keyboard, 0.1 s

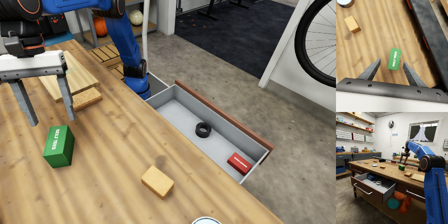R -289 396 338, 9 94 -33, -97 0 -24, 82. Camera 691, 3 73 68, 100 -4 0

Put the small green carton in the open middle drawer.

> s1
